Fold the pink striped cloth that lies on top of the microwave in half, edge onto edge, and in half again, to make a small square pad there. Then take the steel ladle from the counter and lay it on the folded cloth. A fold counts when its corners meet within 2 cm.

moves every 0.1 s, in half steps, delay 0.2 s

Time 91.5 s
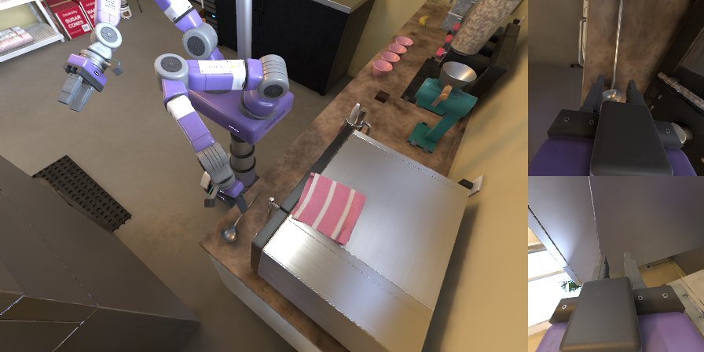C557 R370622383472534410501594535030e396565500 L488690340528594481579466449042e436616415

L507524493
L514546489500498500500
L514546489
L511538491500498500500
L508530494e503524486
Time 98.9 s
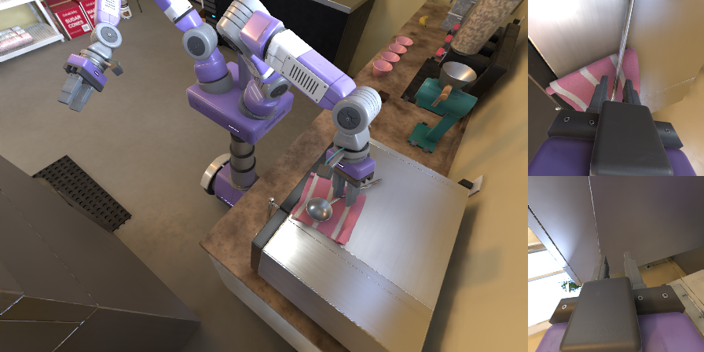C557 R370622383472534410501594535030e397565500 L556630320517594471550466420030e493566389

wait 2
L500498500
L497484503
L494468509
L493454513
L489446517
L476440530
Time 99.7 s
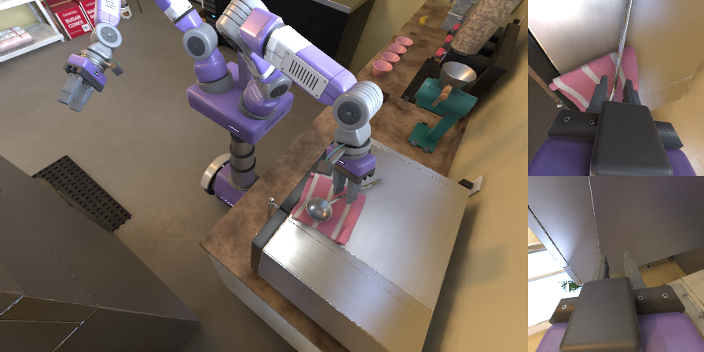C557 R370622383472534410501594535030e396565500 L555625321517594471550466420030e492565392

L462438544
L451444556
L444452563
L441458566
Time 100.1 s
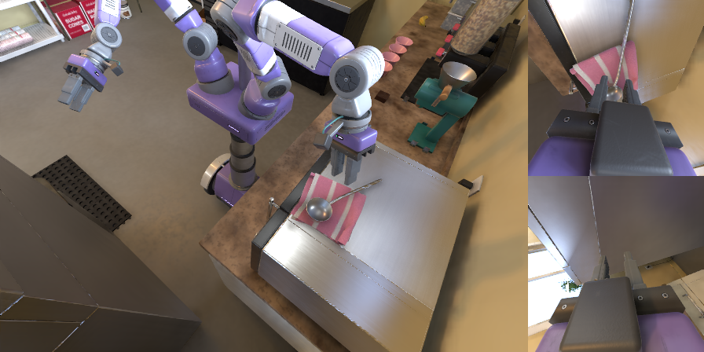C557 R371622383472534410500594535030e397565500 L549612329517594470550466420030e485561401

L441462566
L441462566
L441462566501500501500
L443464564
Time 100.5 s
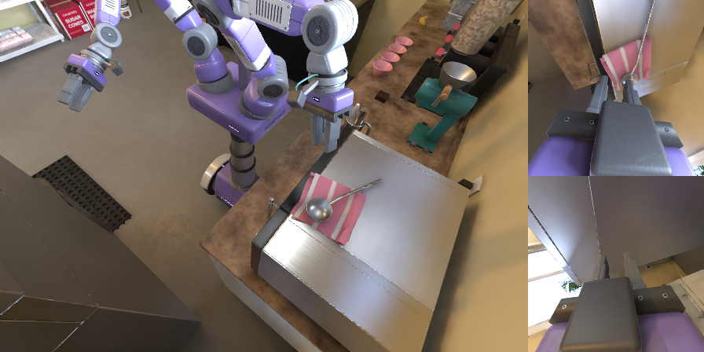C557 R370622383472534410501594535030e397565500 L535601345517594470550466420030e473562415

L447466560e475504565
L455472548e505484583
L466478537e529474585
L482488521e523482551
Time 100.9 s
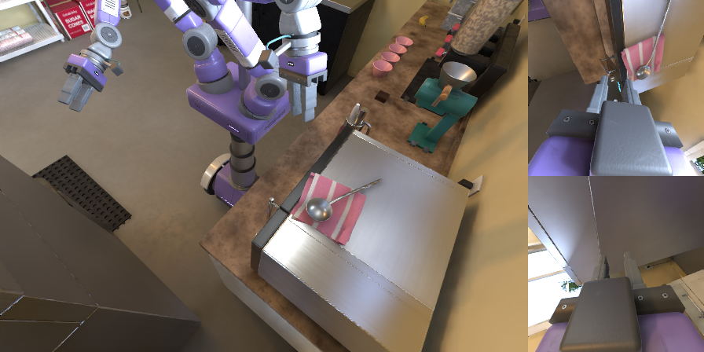C557 R370622383472534410501594535030e397565500 L524594356517594470550466420030e469562431

Le509494514
hold
hold
hold
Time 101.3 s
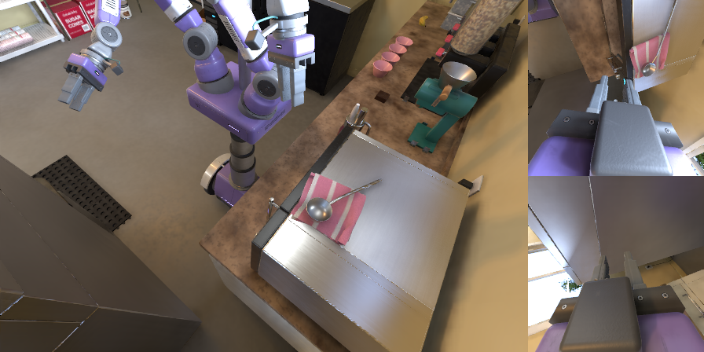C557 R370622383472534410500594535030e396565500 L520592360517594471550466420030e472559437

hold
hold
hold
L500500500
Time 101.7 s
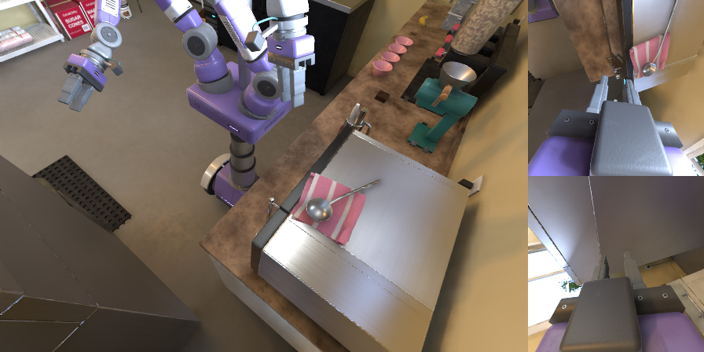C557 R370622383472534410501594535030e396565500 L521592360517594471550466420030e472559437

hold
hold
hold
hold
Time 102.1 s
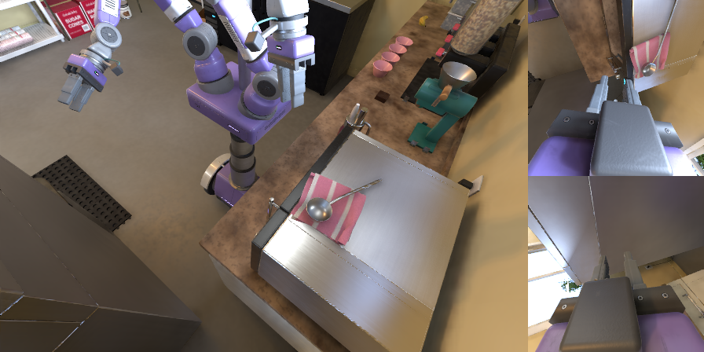C557 R370622383472534410501594535030e396565500 L521592360517594471550466420030e472559437

hold
hold
hold
hold
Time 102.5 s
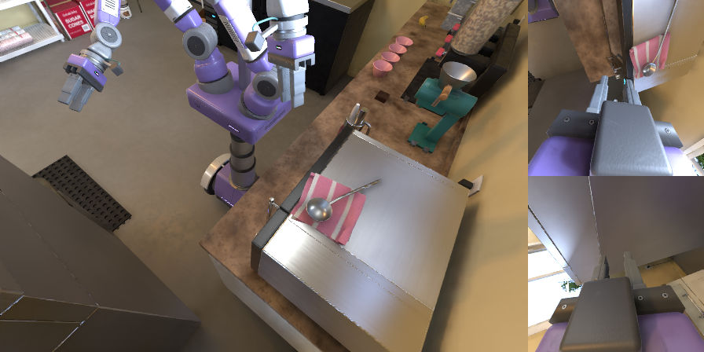C557 R370622383472534410501594535030e396565500 L520592360517594471550466420030e472559437

hold
hold
hold
hold
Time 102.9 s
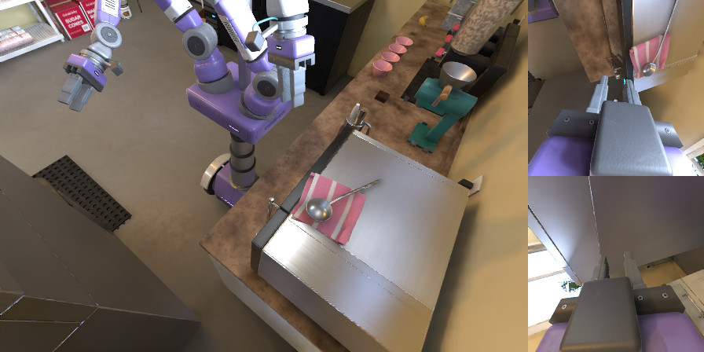C557 R370622383472534410501594535030e396565500 L521592360517594471550466420030e472559437

done
